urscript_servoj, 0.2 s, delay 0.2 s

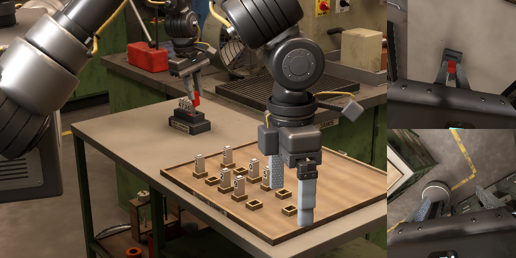R joints 137 -14 128 115 49 32 172, 461 -388 1089, 0 0 -100, 0 -100 0, 110. L joints 121 62 -128 101 -72 2 64, 505 512 974, 16 8 -98, -87 -46 -18, 19. Torso joints 730. Camera 173 -1159 1510, 18 92 -35, 98 -20 -4
servoj([2.3908, -0.2367, 2.2266, 2.0054, 0.8627, 0.5552, 3.0100]) # right
rq_move(0) # right
servoj([2.1082, 1.0889, -2.2401, 1.7687, -1.2602, 0.0366, 1.1140]) # left
rq_move(210) # left
set_torso([0.730])

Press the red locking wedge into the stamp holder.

servoj([2.3932, -0.2367, 2.2251, 2.0054, 0.8633, 0.5576, 3.0094]) # right
servoj([2.0900, 1.1092, -2.2832, 1.7438, -1.2055, 0.0126, 1.0699]) # left
rq_move(254) # left
set_torso([0.729])
